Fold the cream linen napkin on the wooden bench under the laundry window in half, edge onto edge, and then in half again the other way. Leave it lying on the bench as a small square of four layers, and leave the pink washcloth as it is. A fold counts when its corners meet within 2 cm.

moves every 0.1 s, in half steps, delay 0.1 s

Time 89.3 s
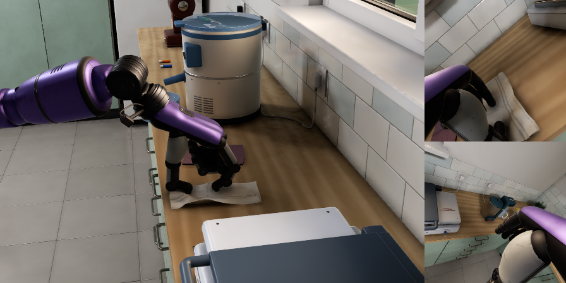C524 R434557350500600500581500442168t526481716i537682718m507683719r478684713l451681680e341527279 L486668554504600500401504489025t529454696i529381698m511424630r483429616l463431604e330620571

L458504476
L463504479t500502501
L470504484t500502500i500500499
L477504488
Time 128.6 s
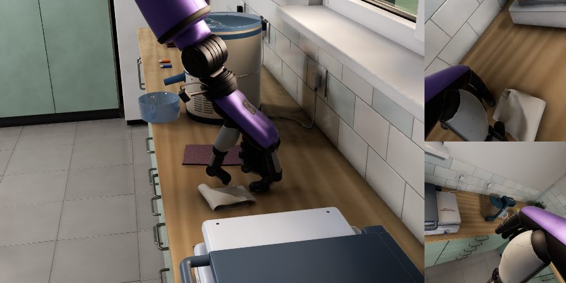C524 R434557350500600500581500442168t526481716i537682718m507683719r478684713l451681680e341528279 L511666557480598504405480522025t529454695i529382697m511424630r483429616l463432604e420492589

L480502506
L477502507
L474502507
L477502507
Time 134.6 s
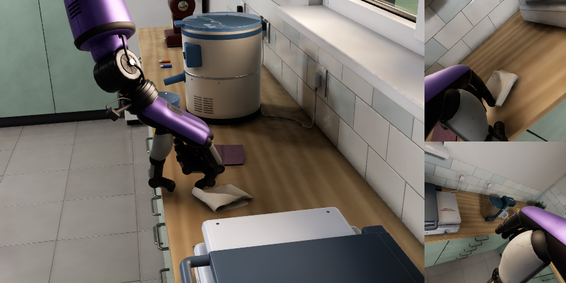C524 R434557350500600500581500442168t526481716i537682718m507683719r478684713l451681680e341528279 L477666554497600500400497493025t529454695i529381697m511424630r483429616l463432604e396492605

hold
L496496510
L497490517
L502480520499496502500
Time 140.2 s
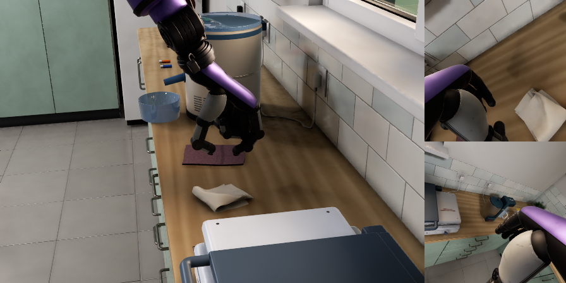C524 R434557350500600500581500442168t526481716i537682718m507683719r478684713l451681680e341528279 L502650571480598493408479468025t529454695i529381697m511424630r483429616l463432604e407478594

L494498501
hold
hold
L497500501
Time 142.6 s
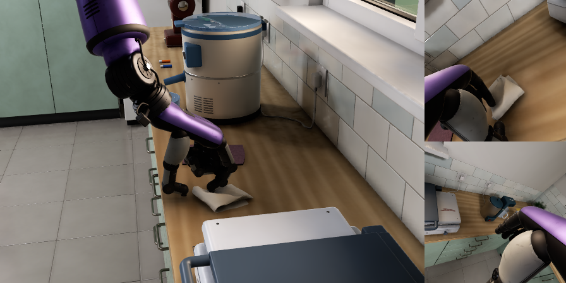C524 R434557350500600500581500442168t526481716i537682718m507683719r478684713l451681680e341528279 L486666550495600498406494467025t529454695i529381697m511424630r483429616l463432604e406495600

L504494505
L501484503
L501476503
L501472503
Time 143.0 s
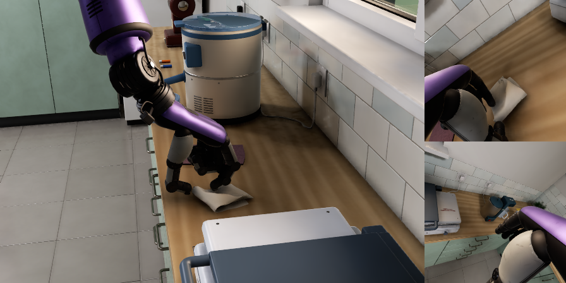C524 R434557350500600500581500442168t526481716i537682718m507683719r478684713l451681680e341527279 L487664551495600498406494467025t529454695i529381697m511424630r483429616l463432604e405493600

L506472513500500504500
L515472526496500510500
L527468543494500513500
L538464559494500513500
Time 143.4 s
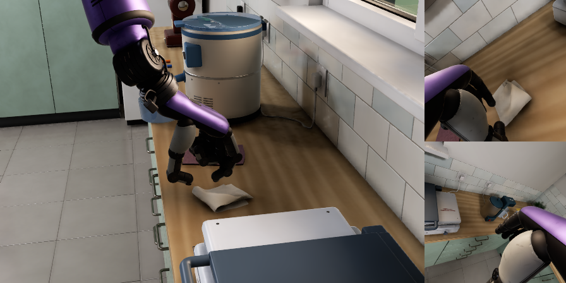C524 R434557350500600500581500442168t526481716i537682718m507683719r478684713l451681680e341528279 L490659554490599497406490467025t529454695i529381697m511424630r483429616l463432604e404486599

L546464569495500511500
L549464573496500510500
L542468564498500506500
L523480538500500500500
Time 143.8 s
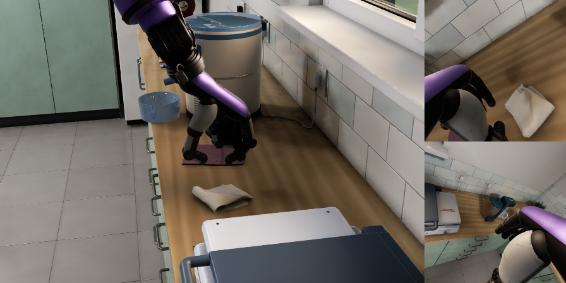C524 R434557350500600500581500442168t526481716i537682718m507683719r478684713l451681680e341528279 L499652568480598493408479468025t529454695i529381697m511424630r483429616l463432604e407478594

hold
hold
hold
L473512471503500495500
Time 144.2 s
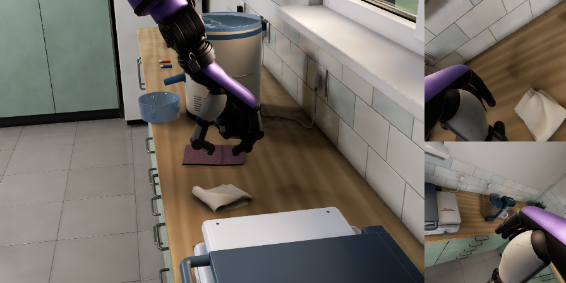C524 R434557350500600500581500442168t526481716i537682718m507683719r478684713l451681680e341528279 L501650571481598493408479468025t529454695i529381697m511424630r483429616l463432604e406478594

L449522442504500493500
L438528430505500489500
L444524434505500489500
L451528443503500492500
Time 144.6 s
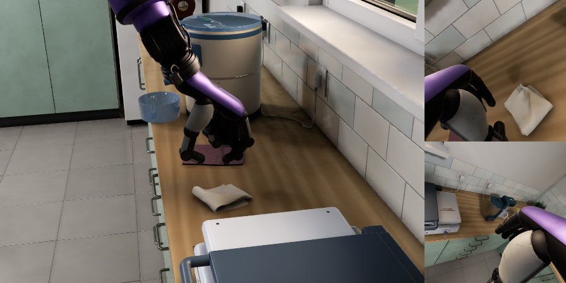C524 R434557350500600500581500442168t526481716i537682718m507683719r478684713l451681680e341527279 L492654560487599496407487467025t529454695i529381697m511424630r483429616l463432604e402483599

L458530454502500494500
L466530467500502496500
L473526478502502497500
L482522491501500498500
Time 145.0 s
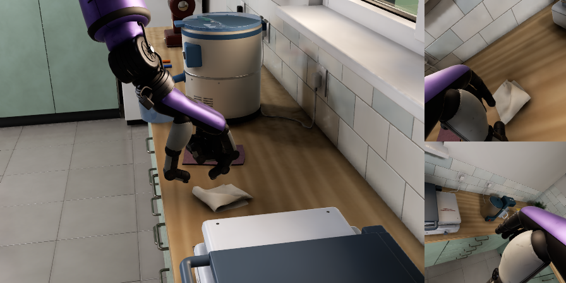C524 R434557350500600500581500442168t526481716i537682718m507683719r478684713l451681680e341527279 L486659551495600498406495467025t529454695i529381697m511424630r483429616l463432604e403490600

L491522499
L498520503
L498518503
L498516503
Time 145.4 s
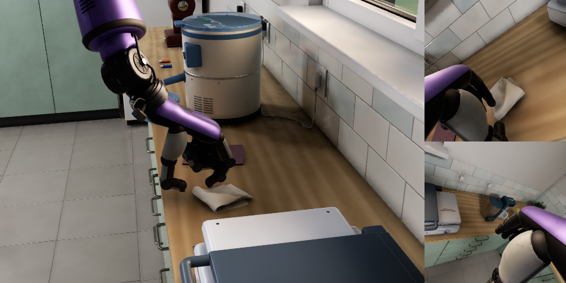C524 R434557350500600500581500442168t526481716i537682718m507683719r478684713l451681680e341528279 L485664550495600498406495467025t529454695i529381697m511424630r483429616l463432604e405493600

L498514503
hold
L499502502
hold
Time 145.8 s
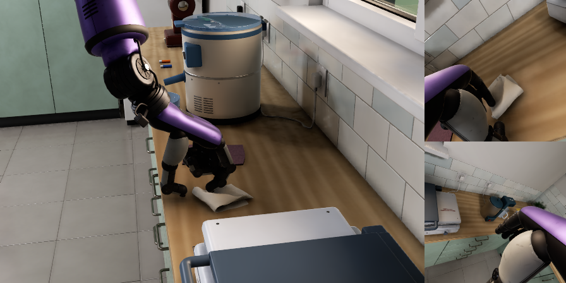C524 R434557350500600500581500442168t526481716i537682718m507683719r478684713l451681680e341528279 L485666550495600498406495467025t529454695i529381697m511424630r483429616l463432604e406495600

hold
hold
hold
hold
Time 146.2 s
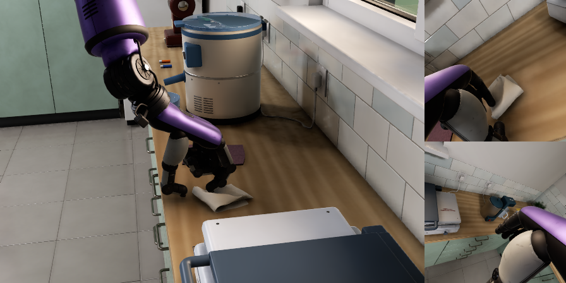C524 R434557350500600500581500442168t526481716i537682718m507683719r478684713l451681680e341528279 L485666550495600498406495467025t529454695i529381697m511424630r483429616l463432604e406495600

hold
hold
L502500504
L506500506
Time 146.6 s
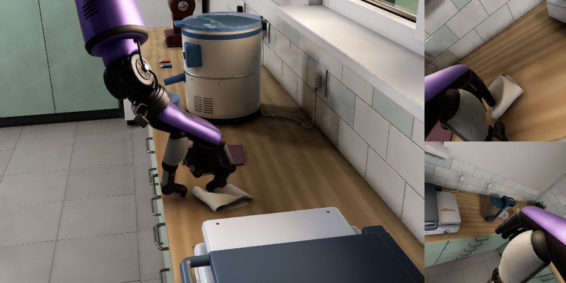C524 R434557350500600500581500442168t526481716i537682718m507683719r478684713l451681680e341528279 L485666550495600498406495467025t529454695i529381697m511424630r483429616l463432604e406495600

L506500506
L506500506
L506500506
L506500506
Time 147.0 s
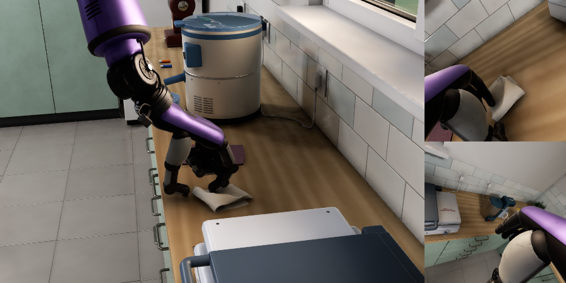C524 R434557350500600500581500442168t526481716i537682718m507683719r478684713l451681680e341528279 L487667551495600498406494467025t529454695i529381697m511424630r483429616l463432604e406495600

hold
hold
Li500500501
hold
